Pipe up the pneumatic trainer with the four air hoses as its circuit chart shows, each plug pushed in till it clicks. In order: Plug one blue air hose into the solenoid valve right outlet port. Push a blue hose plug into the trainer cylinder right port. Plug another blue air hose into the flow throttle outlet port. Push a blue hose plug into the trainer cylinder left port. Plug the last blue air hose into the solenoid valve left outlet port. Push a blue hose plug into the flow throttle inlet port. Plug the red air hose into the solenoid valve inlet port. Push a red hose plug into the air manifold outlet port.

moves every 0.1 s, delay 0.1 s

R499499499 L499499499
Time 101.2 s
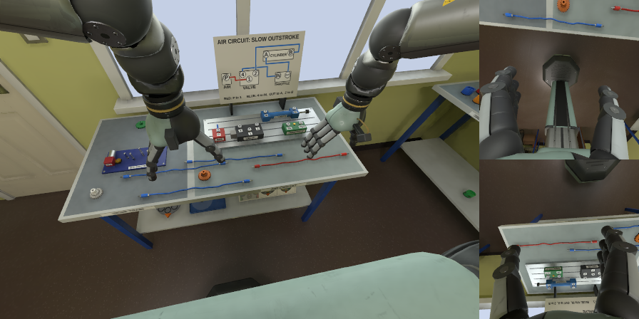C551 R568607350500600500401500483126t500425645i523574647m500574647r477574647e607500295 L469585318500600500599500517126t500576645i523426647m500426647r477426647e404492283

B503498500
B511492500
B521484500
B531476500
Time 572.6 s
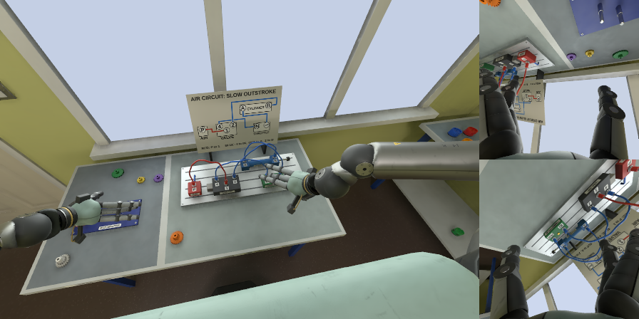C551 R541648338479587545417460538126t500424645i523603629m500574647r477603629e627557296 L390653329525571566406500535126t500576645i523399631m500426647r477401633e352557223

hold
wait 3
L501499498
hold
hold
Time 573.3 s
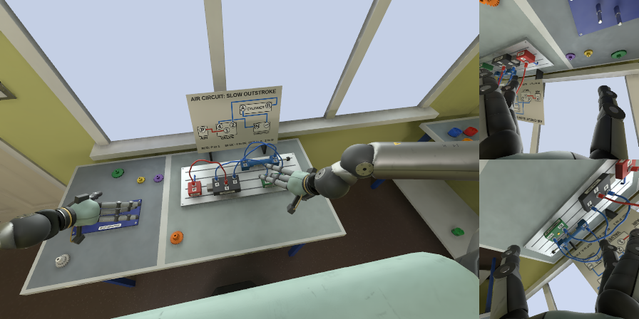C551 R541648338479587545417460538126t500424645i523603629m500574647r477603629e627557296 L390653329524571566406500535126t500576645i523399631m500426647r477401633e352557222

L501499499
hold
hold
hold
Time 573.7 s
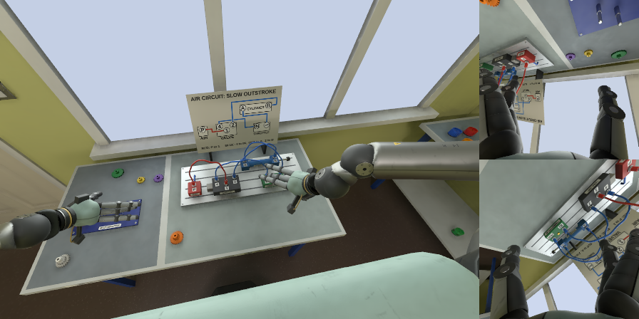C551 R541648338479587545417460538126t500424645i523603629m500574647r477603629e627557296 L390653329524571566406500535126t500576645i523399631m500426647r477401633e352557222

hold
hold
hold
hold
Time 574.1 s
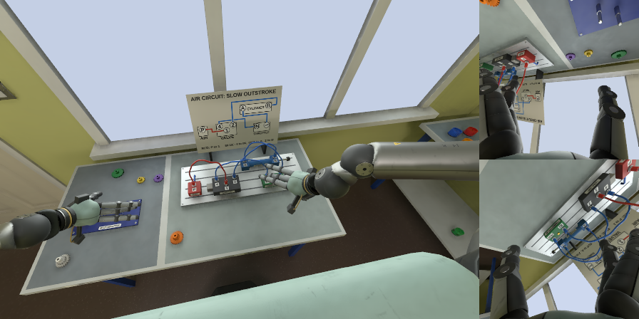C551 R541648338479587545417460538126t500424645i523603629m500574647r477603629e627557296 L390653329524571566406500535126t500576645i523399631m500426647r477401633e352557222

done
